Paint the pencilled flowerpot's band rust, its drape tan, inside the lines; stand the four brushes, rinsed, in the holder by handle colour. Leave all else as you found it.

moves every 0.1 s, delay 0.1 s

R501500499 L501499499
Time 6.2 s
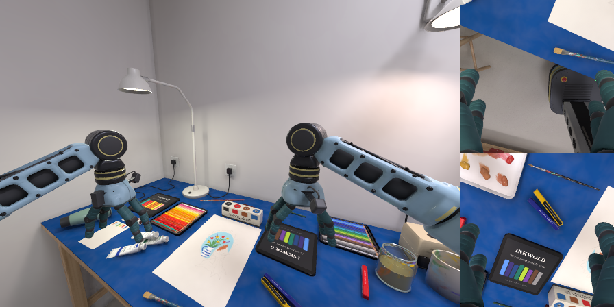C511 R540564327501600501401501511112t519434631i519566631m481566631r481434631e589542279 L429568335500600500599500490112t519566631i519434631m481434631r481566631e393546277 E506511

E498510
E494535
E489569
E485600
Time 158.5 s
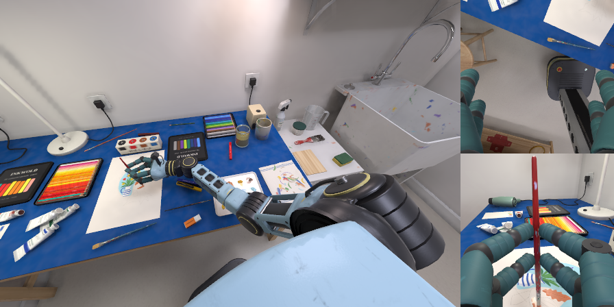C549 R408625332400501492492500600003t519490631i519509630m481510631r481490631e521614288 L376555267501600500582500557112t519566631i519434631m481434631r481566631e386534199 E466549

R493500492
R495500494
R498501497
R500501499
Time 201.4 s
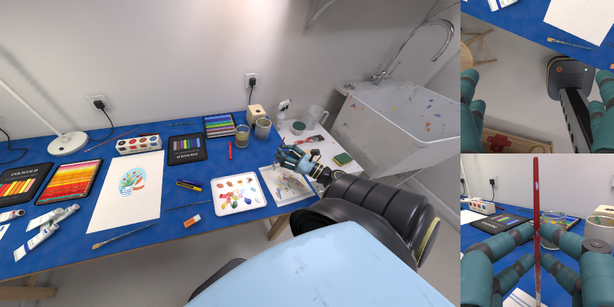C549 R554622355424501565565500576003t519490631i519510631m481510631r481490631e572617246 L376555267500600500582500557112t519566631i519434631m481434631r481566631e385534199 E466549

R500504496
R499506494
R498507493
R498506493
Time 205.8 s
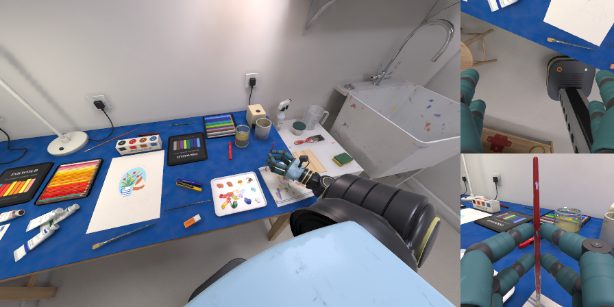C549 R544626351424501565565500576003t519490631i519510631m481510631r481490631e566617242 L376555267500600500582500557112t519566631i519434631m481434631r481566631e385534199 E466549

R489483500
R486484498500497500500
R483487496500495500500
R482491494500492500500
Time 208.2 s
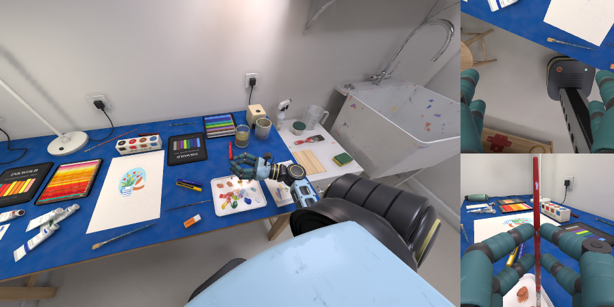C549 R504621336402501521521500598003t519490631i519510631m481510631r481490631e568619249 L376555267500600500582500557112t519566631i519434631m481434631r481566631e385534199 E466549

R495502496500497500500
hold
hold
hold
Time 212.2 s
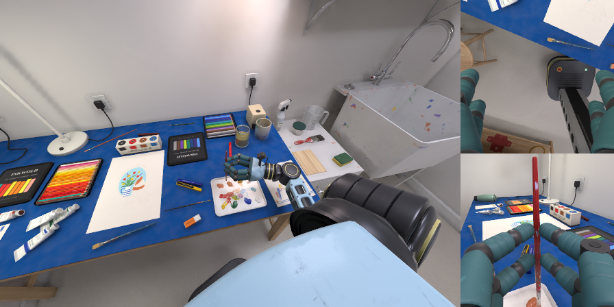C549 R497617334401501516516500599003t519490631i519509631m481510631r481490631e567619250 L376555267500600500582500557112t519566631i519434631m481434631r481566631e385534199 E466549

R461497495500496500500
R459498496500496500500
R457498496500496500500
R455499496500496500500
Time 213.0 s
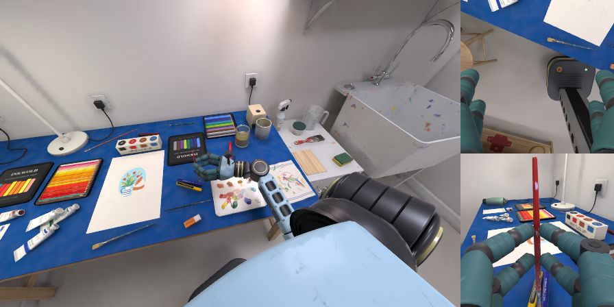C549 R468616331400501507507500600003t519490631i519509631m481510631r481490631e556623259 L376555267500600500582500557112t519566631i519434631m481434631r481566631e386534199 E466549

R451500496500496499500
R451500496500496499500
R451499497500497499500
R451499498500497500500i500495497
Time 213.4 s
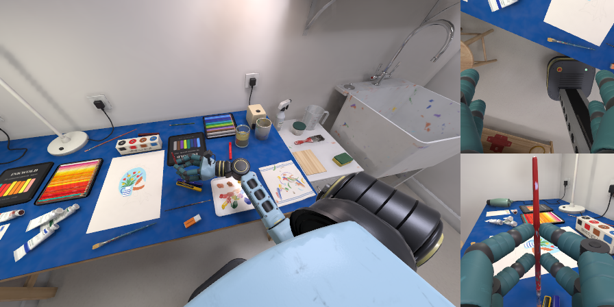C549 R452616330400501502502500600003t519490631i519509631m481510631r481490631e547624265 L376555267500600500582500557112t519566631i519434631m481434631r481566631e386534199 E466549

R452500499500497500500
R452501499500496500500
R453501498500496500500
R454501496500497499500
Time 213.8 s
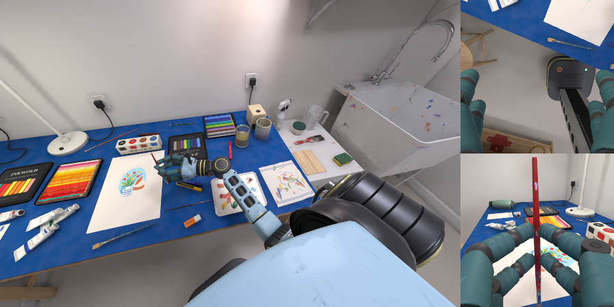C549 R435616329400501498498500600003t519490631i519509630m481510631r481490631e537623271 L376555267500600500582500557112t519566631i519434631m481434631r481566631e386534199 E466549

R456505495500497499500
R457510495500497499500
R460516496500497500500e476489520
R463519497e480489523
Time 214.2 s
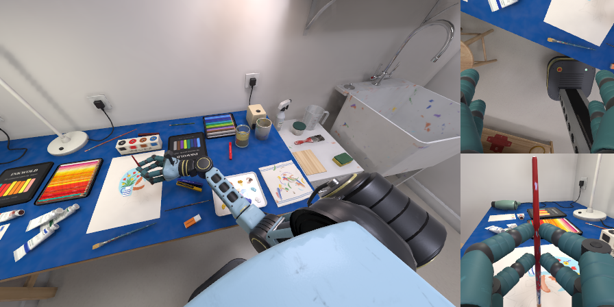C549 R420619328400501494494500600003t519490631i519509630m481510631r481490631e527619276 L376555267500600500582500557112t519566631i519434631m481434631r481566631e386534199 E466549

R469518498500499500500
R475515498500499499500e485490517
R483511498
R489507499
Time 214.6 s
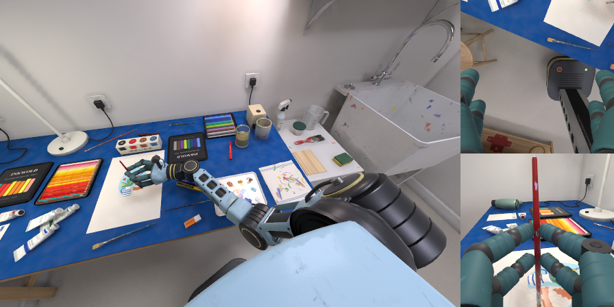C549 R409624327400501492492500600003t519490631i519509630m481510631r481490631e522616282 L376556267500600500582500557112t519566631i519434631m481434631r481566631e386534199 E466549

hold
R499501499
hold
hold
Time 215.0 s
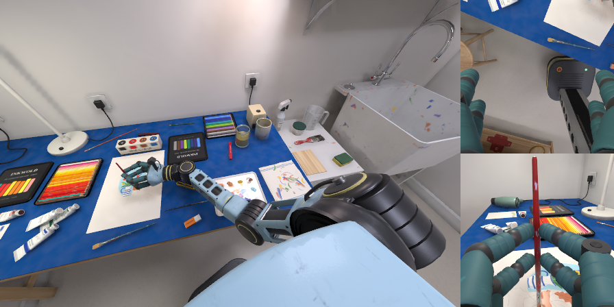C549 R406623330400501492492500600003t519490631i519509630m481510631r481490631e520612285 L375552270501600500582500557112t519566631i519434631m481434631r481566631e385531202 E466549

hold
hold
hold
R502499501
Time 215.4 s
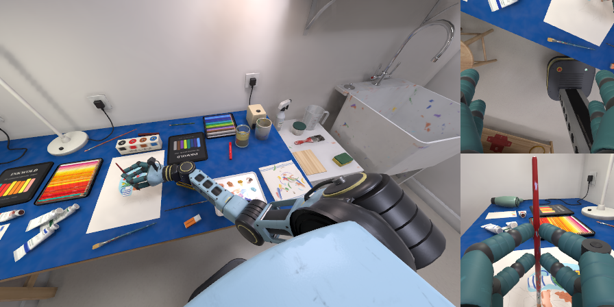C549 R407626327400502492492500600003t519490631i519509630m481510631r481490631e521615283 L376555267501600500582500557112t519566631i519434631m481434631r481566631e386534199 E466549

hold
hold
hold
R502500499
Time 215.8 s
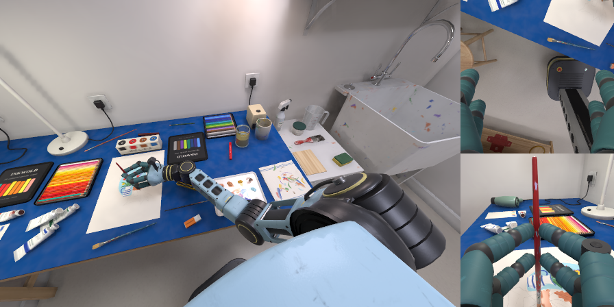C549 R407626327400502492492500600003t519490631i519509630m481510631r481490631e521615283 L376555267501600500582500557112t519566631i519434631m481434631r481566631e386534199 E466549

Ri500496499m500495498
R503500498
R503500498
R504500497
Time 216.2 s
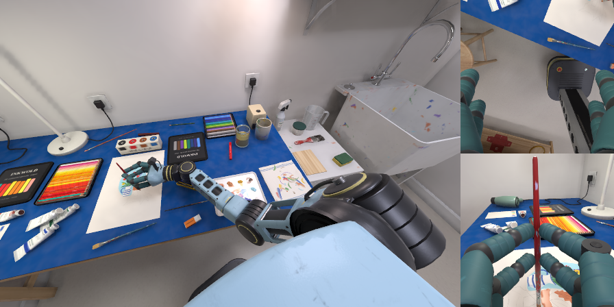C549 R407626327400502492492500600003t519490631i519509631m481510631r481490631e521616283 L376555267501600500582500557112t519566631i519434631m481434631r481566631e386534199 E466549

R503500496
R503500496
R503500495e504501502
R503499496
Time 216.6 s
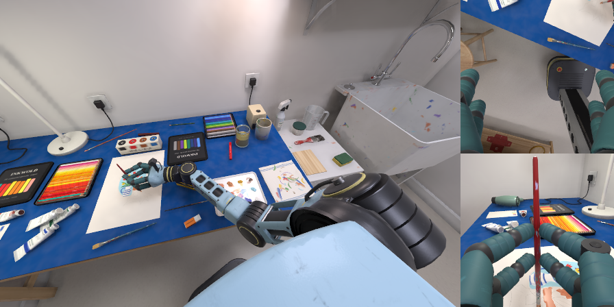C549 R408626326400502492492500600003t519490631i519509631m481510631r481490631e522616282 L376555267501600500582500557112t519566631i519434631m481434631r481566631e386534199 E466549

R504499496
R504499496e505502503
R504499496
R503499496
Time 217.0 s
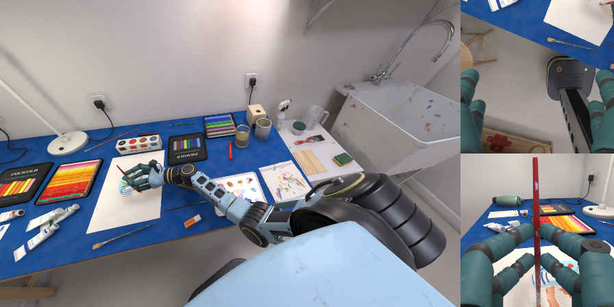C549 R409626324400502492492500600003t519490631i519509631m481510631r481490631e524617282 L376556267501600500582500557112t519566631i519434631m481434631r481566631e386534199 E466549

R503500497
R503500497
R504500497
R505500496
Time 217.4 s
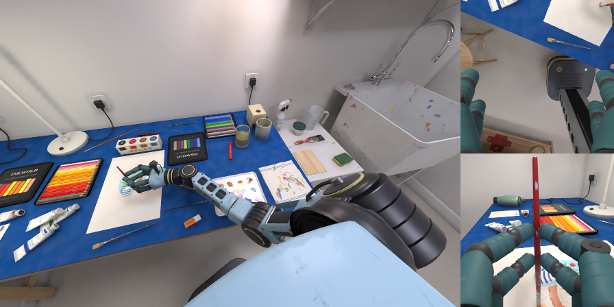C549 R409626323400502492492500600003t519490631i519509631m481510631r481490631e525618282 L376555267501600500582500557112t519566631i519434631m481434631r481566631e386534199 E466549

R505500496
R505501496
R504500496
R504500496
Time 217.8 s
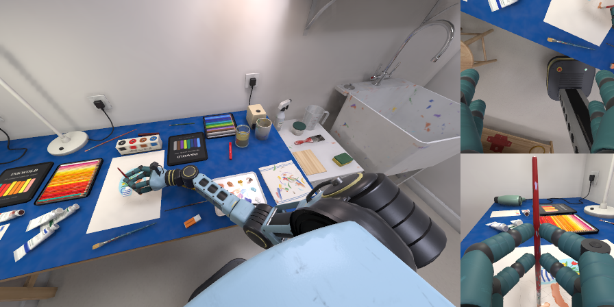C549 R410627322400502492492500600003t519490631i519509631m481510631r481490631e527618280 L376555267501600500582500557112t519566631i519434631m481434631r481566631e386534199 E466549

R504499496
R505499497
R505499497
R505499497
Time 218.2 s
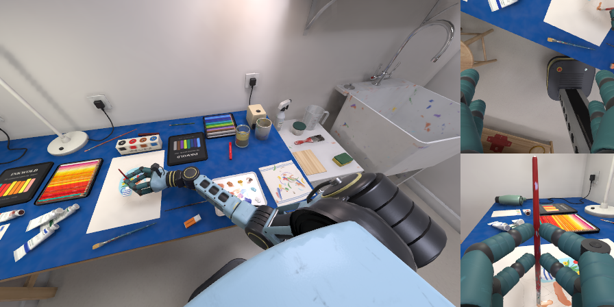C549 R412627321400502492492500600003t519490631i519509631m481510631r481490631e528619280 L376555267501600500582500557112t519566631i519434631m481434631r481566631e386534199 E466549

R504500497
hold
R502499499
hold
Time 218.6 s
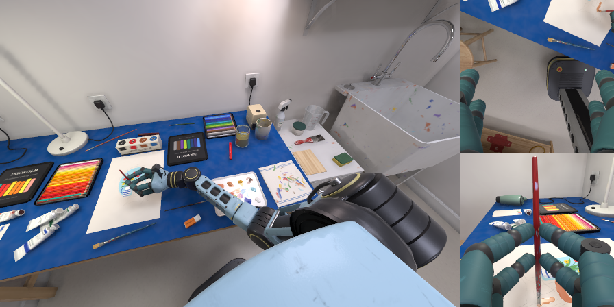C549 R412627320400502492492500600003t519490631i519509631m481510631r481490631e529619279 L376555267501600500582500557112t519566631i519434631m481434631r481566631e386534199 E466549

hold
hold
R501498499
R501496499
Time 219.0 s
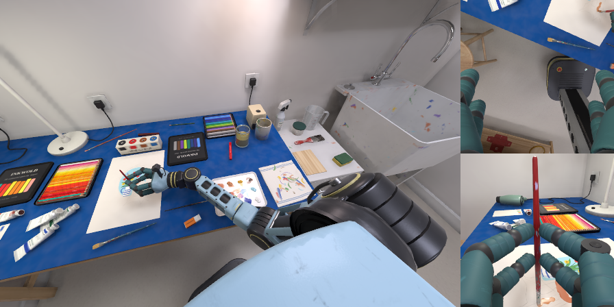C549 R412627320400502492492500600003t519490631i519509631m481510631r481490631e529619279 L376555267501600500582500557112t519566631i519434631m481434631r481566631e386534199 E466549

R501493499
R501491499
R501492499
R500495499500500499500
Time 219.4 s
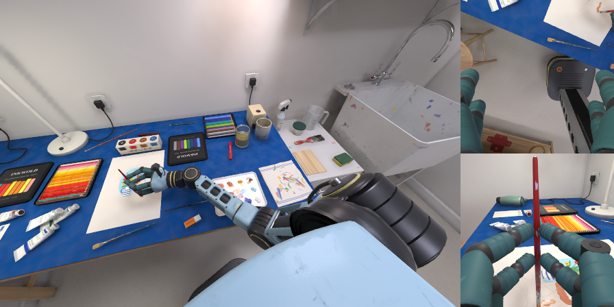C549 R412625320400502492492500600003t519490631i519509631m481510631r481490631e529620279 L376555267501600500582500557112t519566631i519434631m481434631r481566631e386534199 E466549

R499497500500500497500
R497497500500501496500
R495497500500501494500
R494497499500501493500
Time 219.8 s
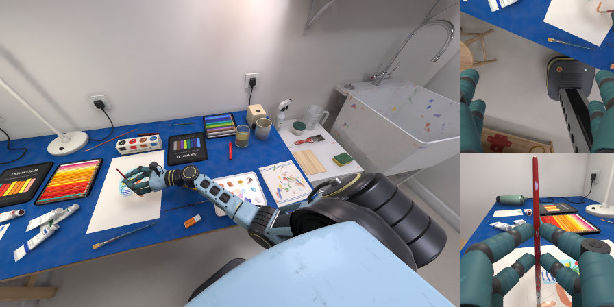C549 R411624320400505492492501600003t519490631i519509631m481510631r481490631e529619281 L376555267501600500582500557112t519566631i519434631m481434631r481566631e386534199 E466549

R493497499500501492500
R492497500500502492500
R492497500500502492500
R492497500501502492500
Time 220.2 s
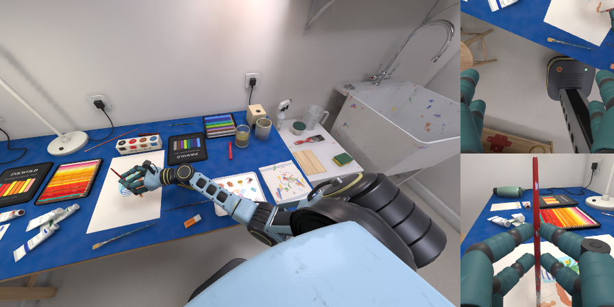C549 R408623320401514494494501600003t519490631i519509631m481510631r481490631e528618283 L376555267501600500582500557112t519566631i519434631m481434631r481566631e386534199 E466549

R493497500501502492500
R493497501500502492500
R493498500500502492500
R493498499500502492500
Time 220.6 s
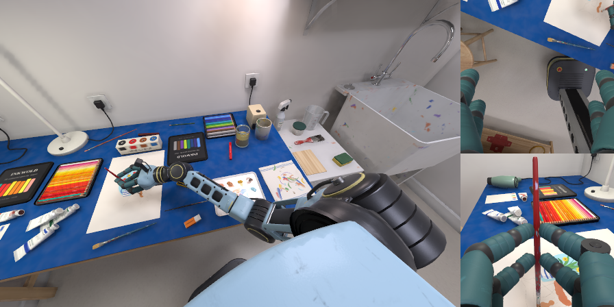C549 R406623320403523496496501600003t519490631i519509631m481510631r481490631e526617284 L376555267501600500582500557112t519566631i519434631m481434631r481566631e386534199 E466549

R493498499500502491500
R493499500500502491500
R493498501500502492500
R493499501500501492500
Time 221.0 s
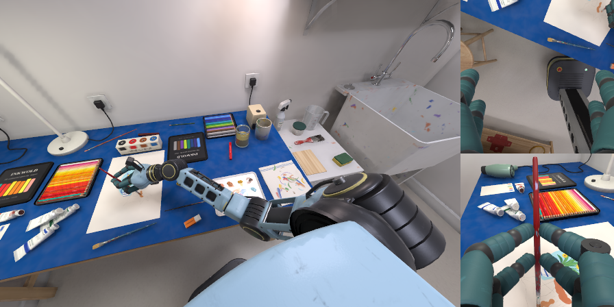C549 R403623320406533498499501600003t519490631i519509631m481510631r481490631e522615285 L376555267501600500582500557112t519566631i519434631m481434631r481566631e386534199 E466549

R493500500500501492500
R492500499500502492500
R493500499500502491500
R493500499501502491500
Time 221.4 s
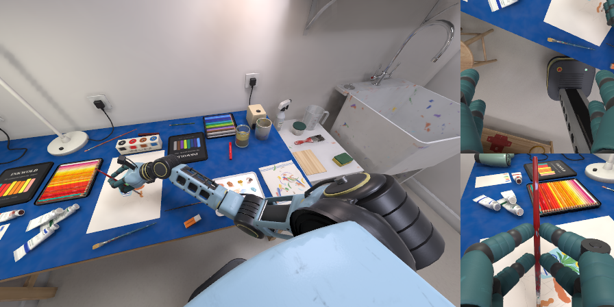C549 R400623320409541500500502600003t519490631i519509631m481510631r481490631e517613286 L376555267501600500582500557112t519566631i519434631m481434631r481566631e386534199 E466549

R494500499500502491500
R493500500500502492500
R493500500500502492500e488489509
R493499500500501492500
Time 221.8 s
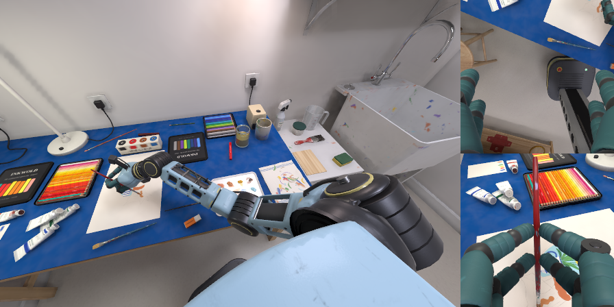C549 R397621323414550502503501600003t519490631i519509631m481510631r481490631e512607290 L375552270501600500582500557112t519566631i519434631m481434631r481566631e385531202 E466549

R494500500500502492500e489487513
R494500500500502492500
R495500501501502493500
R497500501501501494500
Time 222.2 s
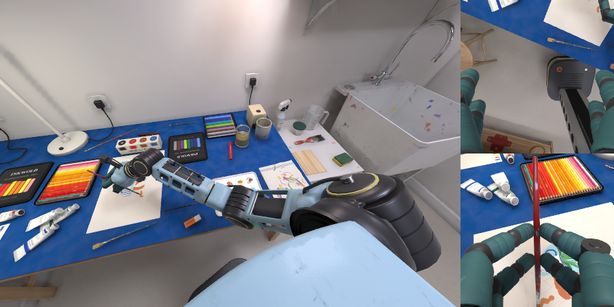C549 R394622324419558504505501600003t519490631i519509631m481510631r481490631e509603293 L375552270500600500582500557112t519566631i519434631m481434631r481566631e385531202 E466549

R499500501
R500499501500500497500
R500499500
hold
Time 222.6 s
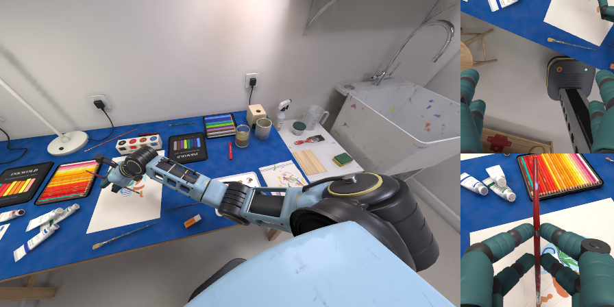C549 R393622324422562505506500600003t519490631i519509631m481510631r481490631e507601294 L375552270501600500582500557112t519566631i519434631m481434631r481566631e385531202 E466549

hold
hold
hold
R503499499
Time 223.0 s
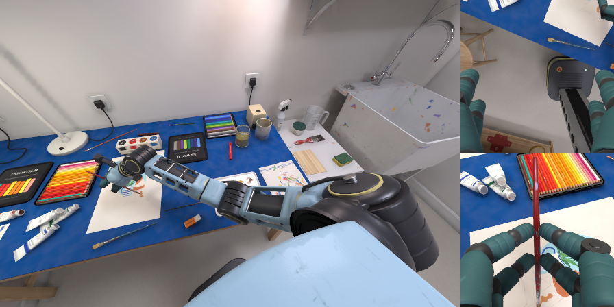C549 R393622324422563504506500600003t519490631i519509631m481510631r481490631e507601294 L375552270501600500582500557112t519566631i519434631m481434631r481566631e385531202 E466549

R504499498 B502501500
R506499497 B505501500
R506500496 B507502500
R507500495 B507503500
